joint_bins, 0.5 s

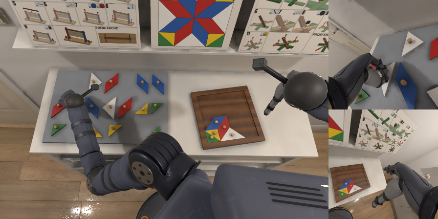R joints 116 6 -84 104 -99 98 -83, 433 86 465, 0 0 -100, 100 0 0, 96, tips 15 -12 123, 21 106 124, 4 106 125, -13 107 122, -28 104 102. L joints -27 21 68 88 17 -62 26, 100 741 39, 0 0 -100, -9 -100 0, 9, tips 15 -32 124, 24 -54 125, 6 -59 125, -10 -40 66, -22 -39 60. Torso joints 834. Base. Camera -24 141 1057, 33 25 -91, 65 -76 3

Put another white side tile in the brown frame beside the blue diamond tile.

128 128 128 128 128 128 128 255 128 128 128 128 128 128 128 128 128 128 128 128 128 128 128 125 130 132 138 132 117 128 10 128 125 127 128 128 128 128 130 127 128 128 126 129 128 126 128 128 128 128
